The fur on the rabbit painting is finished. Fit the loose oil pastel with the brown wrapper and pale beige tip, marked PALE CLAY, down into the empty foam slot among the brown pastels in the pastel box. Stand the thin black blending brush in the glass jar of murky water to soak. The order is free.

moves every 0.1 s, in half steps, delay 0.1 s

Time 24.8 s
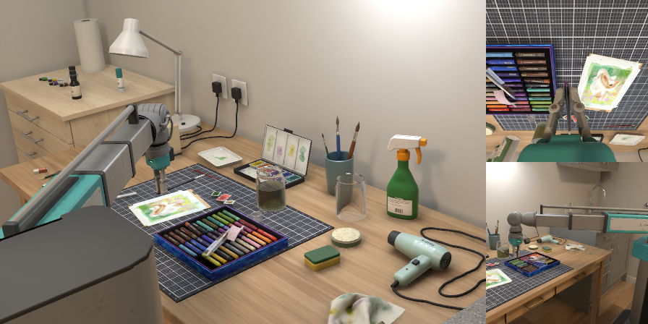C522 R433674641500600500435500576007e429627616

R500478500e500478500
hold
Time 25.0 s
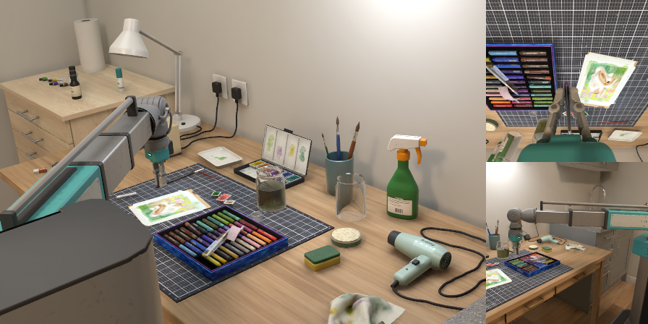C522 R433670641500600500435500576007e429622616

hold
R502500500498502502500
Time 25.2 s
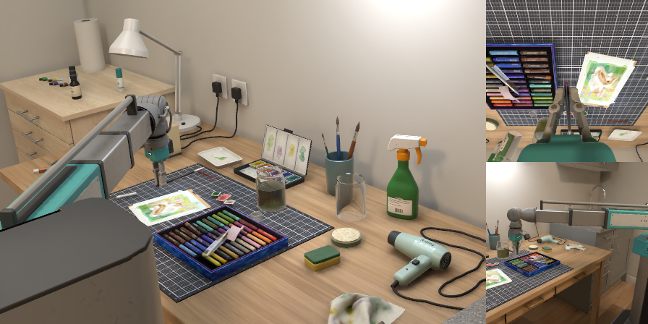C522 R433670641500600500435500576007e429621616

R506500501495506505500
R510498502492512509500
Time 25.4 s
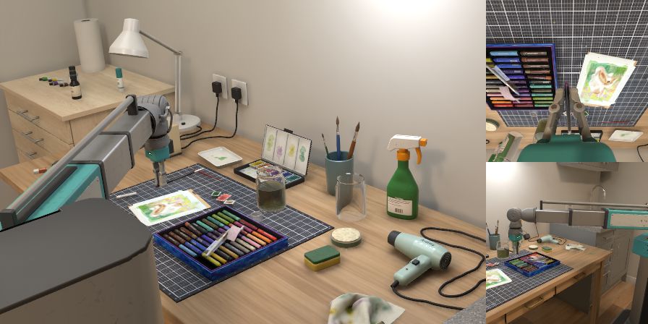C522 R434670641499600499436500577007e430621617

R515498505489518514500
R519496508488522520500
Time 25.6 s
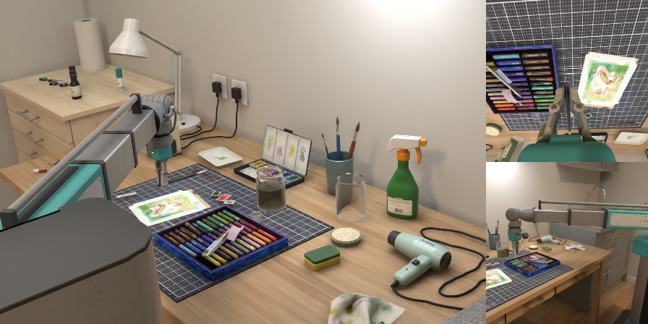C522 R435670641495600496440500580007e432621618

R523494509487526522500
R523490507487526524500
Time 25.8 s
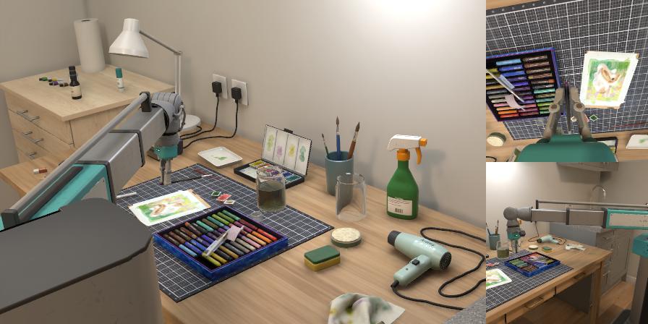C522 R437670642486599492448500585007e437621621

R525488509487526524500
R526486511487528524500
